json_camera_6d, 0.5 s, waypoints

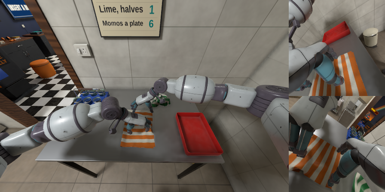R -12 108 710, 0 73 68, -100 -3 3, 114, tips 21 -9 153, 30 125 155, 6 126 154. L -36 214 599, 1 73 68, -97 16 -16, 79, tips 22 -9 153, 30 -108 155, 6 -108 154. Base. Head 0 43. Camera 1501, 0 -73 -68
{"right": {"position": [-0.012, 0.108, 0.710], "rotation": [-0.042, 0.682, -0.730, -0.999, -0.028, 0.031], "gripper": 0.114, "thumb": [0.021, -0.009, 0.153], "index": [0.030, 0.125, 0.155], "middle": [0.006, 0.126, 0.154]}, "left": {"position": [-0.036, 0.214, 0.599], "rotation": [0.223, 0.663, -0.715, -0.975, 0.157, -0.159], "gripper": 0.079, "thumb": [0.022, -0.009, 0.153], "index": [0.030, -0.108, 0.155], "middle": [0.006, -0.108, 0.154]}, "base": [0.000, 0.000, 0.000], "head": [0.000, 0.750]}

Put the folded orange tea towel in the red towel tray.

{"right": {"position": [-0.012, 0.108, 0.711], "rotation": [-0.042, 0.682, -0.730, -0.999, -0.028, 0.031], "gripper": 0.114, "thumb": [0.021, -0.009, 0.153], "index": [0.030, 0.124, 0.155], "middle": [0.005, 0.126, 0.154]}, "left": {"position": [-0.058, 0.201, 0.615], "rotation": [0.552, 0.571, -0.608, -0.834, 0.384, -0.396], "gripper": 0.069, "thumb": [0.022, -0.015, 0.153], "index": [0.030, -0.102, 0.155], "middle": [0.006, -0.103, 0.154]}, "base": [0.000, 0.000, 0.000], "head": [0.000, 0.750]}
